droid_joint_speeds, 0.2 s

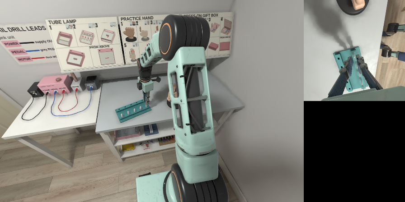R joints 1 37 11 95 -8 49 -96, 553 61 86, 0 0 -100, -95 -32 0, 17. Torso joints 305. Camera -1 121 662, 68 -12 -72, -18 -98 0

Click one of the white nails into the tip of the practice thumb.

[-0.01, 0.11, -0.01, 0.05, -0.03, -0.16, 0.02, 0.88, 0.000]
